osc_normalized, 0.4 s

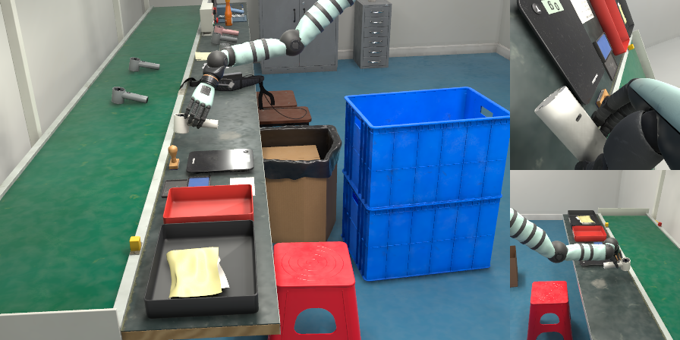R 638 266 85, 45 0 -89, 1 100 0, 32, tips 16 21 124, 22 68 125, 5 68 126, -13 67 121, -33 70 109. Base. Camera 477 2235 792, -2 -91 -42, -100 4 -4

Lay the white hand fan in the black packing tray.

[-0.035, -0.163, 0.253, -0.003, 0.003, -0.242, 0.65, 0.000, 0.000, 0.000, 0.000, 0.000, 0.000, 0.000, 0.000, 0.000, 0.000, 0.007, 0.000, 0.002, -0.010, 0.000, 0.000, 0.000, 0.000]
